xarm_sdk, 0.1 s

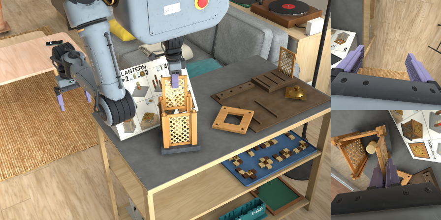R 246 -141 1082, 0 0 -100, 92 -38 0, 10. L 275 280 1131, 0 0 -100, 0 100 0, 94. Base. Camera -991 533 1966, 72 -36 -59, -48 -87 -5
right.set_servo_cartesian([245.7, -141.2, 1082.2, 179.9, -0.1, 67.5])
right.set_gripper_position(87)
left.set_servo_cartesian([274.7, 279.8, 1131.3, 180.0, 0.0, 180.0])
left.set_gripper_position(850)
base.move(0.0, 0.0, 0.0)

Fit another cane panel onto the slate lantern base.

right.set_servo_cartesian([245.7, -141.2, 1077.2, 179.8, -0.1, 67.5])
right.set_gripper_position(58)
base.move(0.1, 0.0, 0.0)
